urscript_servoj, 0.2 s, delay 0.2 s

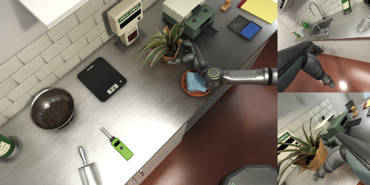R joints -2 32 82 133 52 -9, 571 -719 972, 90 -33 -29, -34 -94 0, 114, tips 18 -13 147, 25 122 149, 4 125 149, -15 125 145, -32 119 124. L joints 36 15 99 11 -97 12, 729 265 1124, 0 0 -100, -100 0 0, 114, tips 18 13 147, 25 -124 148, 5 -124 149, -15 -125 145, -33 -123 122. Torso joints 940. Camera 655 -10 2009, 8 -42 -90, -100 -2 -8
servoj([-0.0291, 0.5605, 1.4249, 2.3140, 0.9111, -0.1646]) # right
rq_move(0) # right
set_thumb([0.018, -0.013, 0.147]) # right
set_index([0.025, 0.122, 0.149]) # right
set_middle([0.004, 0.125, 0.149]) # right
set_ring([-0.015, 0.125, 0.145]) # right
set_little([-0.032, 0.119, 0.124]) # right
servoj([0.6240, 0.2563, 1.7352, 0.1943, -1.6882, 0.2051]) # left
rq_move(0) # left
set_thumb([0.018, 0.013, 0.147]) # left
set_index([0.025, -0.124, 0.148]) # left
set_middle([0.005, -0.124, 0.149]) # left
set_ring([-0.015, -0.125, 0.145]) # left
set_little([-0.033, -0.123, 0.122]) # left
set_torso([0.940])

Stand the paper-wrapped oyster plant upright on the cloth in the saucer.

servoj([0.0371, 0.5645, 1.3416, 2.3163, 0.8878, -0.1650]) # right
set_index([0.025, 0.124, 0.148]) # right
set_ring([-0.015, 0.126, 0.145]) # right
set_little([-0.033, 0.123, 0.122]) # right
servoj([0.6240, 0.2564, 1.7361, 0.1948, -1.6890, 0.2053]) # left
